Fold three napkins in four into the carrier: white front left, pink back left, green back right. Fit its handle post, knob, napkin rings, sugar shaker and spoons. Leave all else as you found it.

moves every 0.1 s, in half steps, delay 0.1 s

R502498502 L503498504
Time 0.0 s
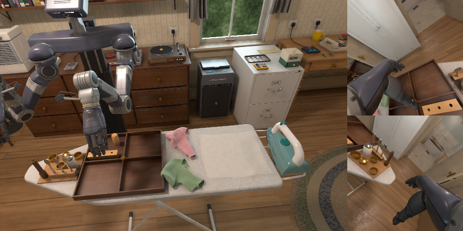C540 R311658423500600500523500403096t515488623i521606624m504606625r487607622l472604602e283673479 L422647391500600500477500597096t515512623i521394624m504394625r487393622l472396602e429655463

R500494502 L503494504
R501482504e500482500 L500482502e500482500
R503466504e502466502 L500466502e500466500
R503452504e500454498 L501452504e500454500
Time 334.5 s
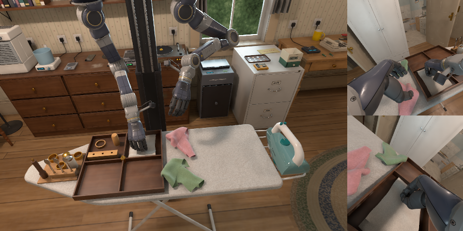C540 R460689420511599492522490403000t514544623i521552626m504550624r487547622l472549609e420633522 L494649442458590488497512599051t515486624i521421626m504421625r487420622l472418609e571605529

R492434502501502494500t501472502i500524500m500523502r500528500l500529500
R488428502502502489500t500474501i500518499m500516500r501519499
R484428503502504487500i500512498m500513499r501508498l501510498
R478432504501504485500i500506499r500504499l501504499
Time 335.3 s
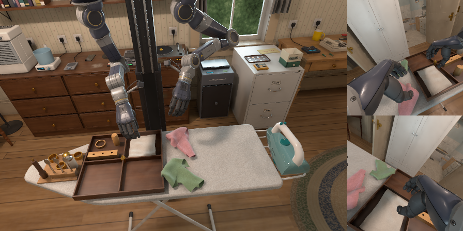C540 R454661421526596494515489402050t515514625i521579625m504580625r487579622l472582609e421633524 L494649442458590488497512599051t515486624i521421626m504421625r487420622l472418609e571604529

R477464509502502491500
R487480505
R495494503500500498500
hold
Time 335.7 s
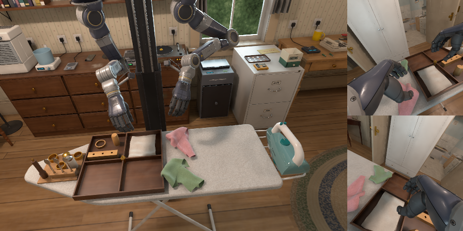C540 R450652422532595494513489401050t515514625i521579625m504580625r487580622l472582609e421633523 L494649442458590488497512599051t515486624i521421626m504421625r487420622l472418609e571604529

hold
hold
Re491502498
Re481504496
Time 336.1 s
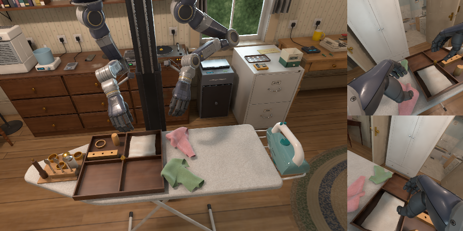C540 R449652422532594494513489401050t515514625i521579625m504580625r487580622l472582609e421633523 L494649442458590488497512599051t515486624i521421626m504421625r487420622l472418609e571604529

Re476506494
R500502508t500495500i500505500m500505500r500505500l501503500
R504506522503502504500
R510514539503502505500
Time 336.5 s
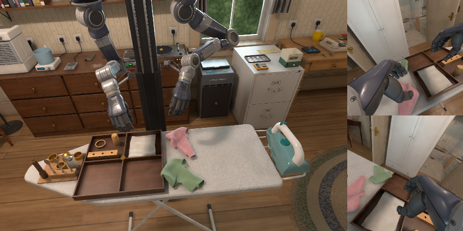C540 R449652422532594494513489401052t515514625i521580625m504580625r487581622l472582609e418633524 L494649442458590488497512599051t515486624i521421626m504421625r487420622l472418609e571605529

R515522556504502507500l500503500
R516528562504502511500e528466568
R516532558504504511500e501474557
R514536552504504511500e483482548
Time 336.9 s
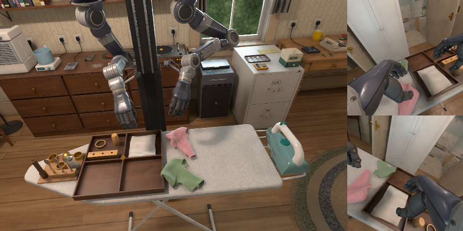C540 R452657433526596496512492401060t515509625i521584625m504584625r487585622l473587609e425628536 L494649442458590488497512599051t515486624i521421626m504421625r487420622l472418609e571604529

R512540549506504511500e488482541
R509542543506502511500e494482534
R507544537504502511500e489488525
R506546531504504509500e492490520
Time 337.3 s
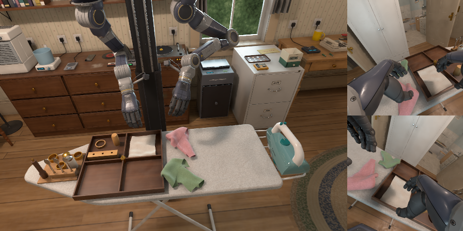C540 R455666443518598499510497400060t515509625i521584625m504584625r487585622l473587609e423623545 L494649442458590488497512599051t515486624i521421626m504421625r487420622l472418609e571604529

R505548526503502505500
R502552522503502504500
R498556519
R499554515
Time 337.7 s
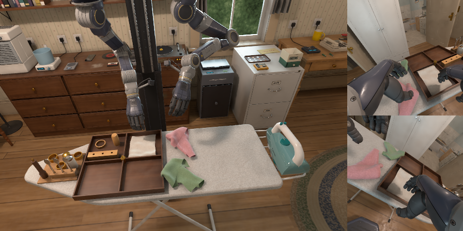C540 R456677449512599501508500400060t515509625i521584625m504584625r487585622l473587609e422621549 L494649442458590488497512599051t515486624i521421626m504421625r487420622l472418609e571605529

R498544511
R497528507
R496512503
hold
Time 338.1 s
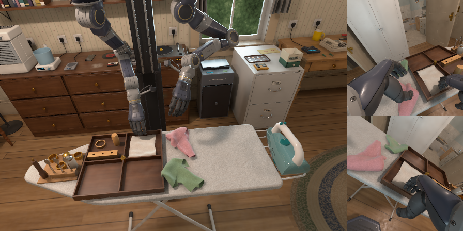C540 R456687452512599501507500400060t515509625i521584625m504584625r487585622l473587609e422621550 L494649442458590488497512599051t515486624i521421626m504421625r487420622l472418609e571605529

hold
R500506500
R500514500
R498518502
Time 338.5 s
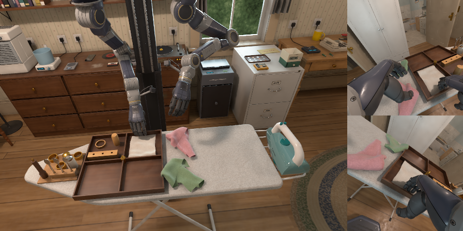C540 R456688451512599501507500400060t515509625i521584625m504584625r487585622l473587609e422621549 L494649442458590488497512599051t515486624i521421626m504421625r487420622l472418609e571605529

R498516502
hold
R499508504
hold
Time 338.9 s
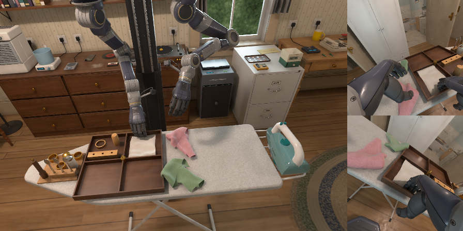C540 R456690451512599500507499400060t515509625i521584625m504584624r487585622l473587609e422621549 L494649442458590488497512599051t515486624i521421626m504421625r487420622l472418609e571604529

Rm499501502
Rm499502502
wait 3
R498508500m500503502
R499508496
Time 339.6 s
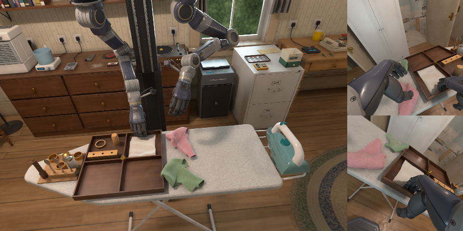C540 R456690451512599499507498400060t515509625i521584625m504583625r487585622l473587609e422621549 L494649442458590488497512599051t515486624i521421626m504421625r487420622l472418609e571605529

R499508494
R500508490m500505502
R500508488m500506502
R497508486m500507502
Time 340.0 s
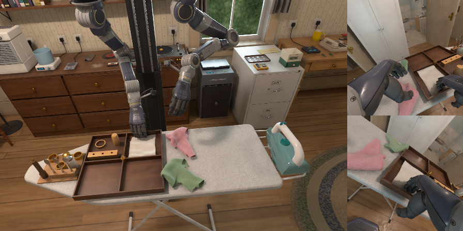C540 R456690449512599500507499400058t515509625i521584625m504581625r487585622l473587609e422622547 L494649442458590488497512599051t515486624i521421626m504421625r487420622l472418609e571605529

R498508490m499508502
R498508492
Rm499508501
Rm499508501
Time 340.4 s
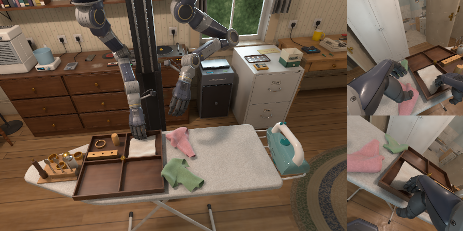C540 R457690447512599499507499400059t515509625i521584625m504583626r487585622l473587609e422624545 L494649442458590488497512599051t515486624i521421626m504421625r487420622l472418609e571605529

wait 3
Rm500505501
Rm500504501
hold
Rm500503501
Rm500502501
hold
